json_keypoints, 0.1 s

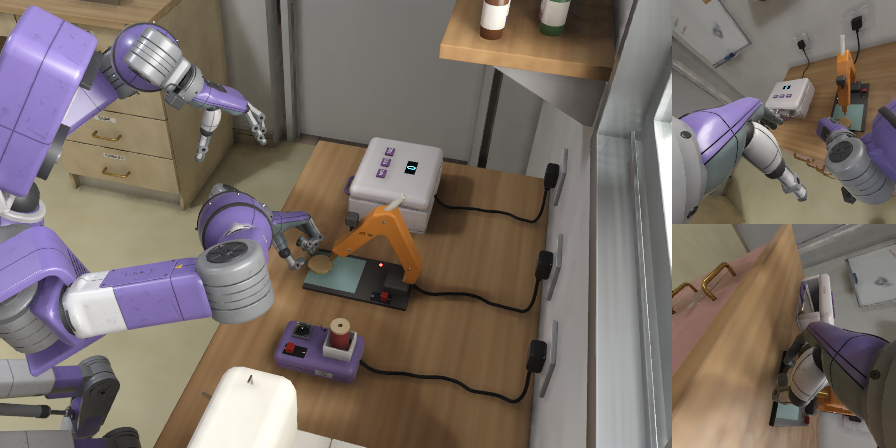R 592 -121 11, 31 -53 -79, 87 49 1, 8, tips 18 30 107, 18 63 108, 6 44 74, -10 40 66. L 497 -7 243, 0 0 -100, -100 0 0, 96, tips 15 12 123, 21 -106 124, 4 -106 125, -13 -107 122. Camera 173 -974 947, 37 65 -66, 88 -48 1
{"right": {"points": [555.3, -57.2, 105.2, 580.1, -128.2, 10.6, 604.7, -114.2, 10.8], "thumb": [17.6, 29.9, 106.9], "index": [18.1, 62.9, 108.0], "middle": [6.1, 43.5, 74.0], "ring": [-10.0, 40.2, 65.9]}, "left": {"points": [497.1, -6.8, 363.3, 439.1, -6.8, 243.3, 555.1, -6.8, 243.3], "thumb": [15.0, 12.0, 123.1], "index": [21.1, -105.7, 124.2], "middle": [4.0, -106.2, 125.3], "ring": [-12.5, -106.9, 121.5]}}

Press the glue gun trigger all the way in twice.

{"right": {"points": [555.3, -57.1, 105.2, 580.8, -127.7, 10.5, 604.0, -114.5, 10.7], "thumb": [17.7, 28.9, 106.9], "index": [18.1, 61.9, 108.0], "middle": [6.1, 43.5, 75.0], "ring": [-10.0, 40.2, 66.9]}, "left": {"points": [497.1, -6.7, 363.3, 439.0, -6.7, 243.3, 555.0, -6.7, 243.3]}}
